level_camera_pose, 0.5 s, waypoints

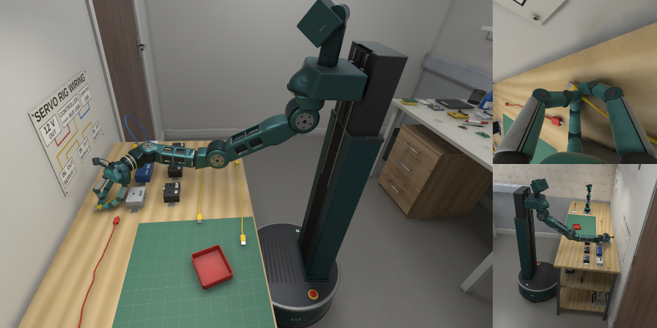R -471 679 686, -44 70 -57, 42 72 55, 6, tips 0 4 141, 13 7 151, -13 8 151. Base. Camera 701, 3 57 82, 100 -6 0
R382670421456570443542572555006t500500500i500500500m500500500 B500500500

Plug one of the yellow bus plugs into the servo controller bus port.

R382657421456569443542572555025t500503498i462480464m538481465
